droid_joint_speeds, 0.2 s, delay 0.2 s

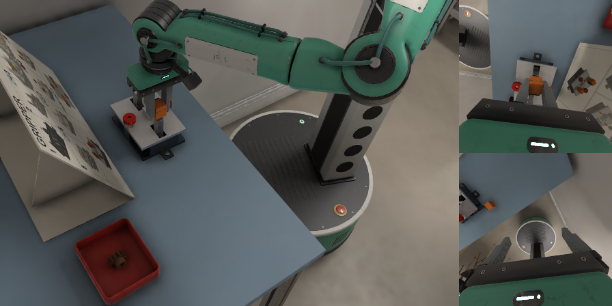R joints 19 7 -33 104 18 -116 38, 495 -80 217, 0 0 -100, 0 -100 0, 110. L joints 36 36 -56 85 49 -83 -30, 574 261 120, 0 1 -100, 93 37 0, 25. Torso joints 944. Base. Camera 692 951 889, -24 -57 -79, -96 24 12

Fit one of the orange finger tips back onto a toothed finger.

[0.00, 0.00, 0.00, 0.00, 0.00, 0.00, 0.00, 0.00, -0.02, -0.01, -0.01, -0.04, -0.01, 0.05, -0.02, 1.00, 0.000, 0.000, 0.000, 0.00]
